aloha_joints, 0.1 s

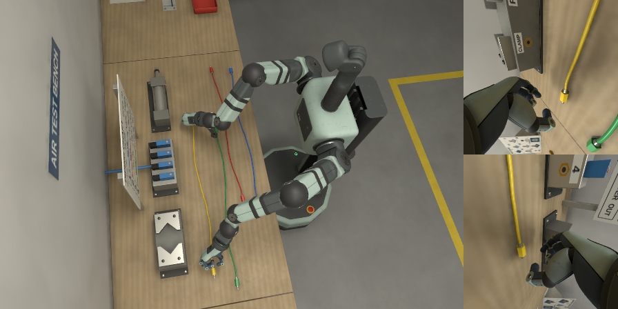R joints 121 -12 26 82 60 -7 -23, 578 -179 46, -13 -68 -72, 98 0 -17, 16, tips 14 19 91, 14 60 91, 5 37 63, -8 34 56. L joints 129 28 6 85 36 8 -58, 576 495 63, -13 68 -72, -98 0 18, 16, tips 14 -19 91, 14 -60 91, 5 -37 63, -8 -34 56. Torso joints 695. Base. Camera 620 645 1522, -12 -38 -92, -98 17 6
[2.246, 0.482, 0.108, 1.477, 0.635, 0.138, -1.006, 0.20, 0.014, -0.019, 0.091, 0.014, -0.060, 0.091, 0.005, -0.037, 0.063, -0.008, -0.034, 0.056, 2.109, -0.218, 0.455, 1.430, 1.047, -0.116, -0.398, 0.20, 0.014, 0.019, 0.091, 0.014, 0.060, 0.091, 0.005, 0.037, 0.063, -0.008, 0.034, 0.056, 0.695, 0.000, 0.000, 0.000]

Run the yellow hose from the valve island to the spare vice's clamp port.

[2.201, 0.488, 0.106, 1.464, 0.610, 0.165, -0.996, 0.20, 0.014, -0.019, 0.090, 0.014, -0.060, 0.091, 0.005, -0.037, 0.063, -0.008, -0.034, 0.055, 2.105, -0.219, 0.454, 1.430, 1.047, -0.114, -0.395, 0.20, 0.014, 0.019, 0.090, 0.014, 0.060, 0.091, 0.005, 0.037, 0.063, -0.008, 0.034, 0.056, 0.695, 0.000, 0.000, 0.000]
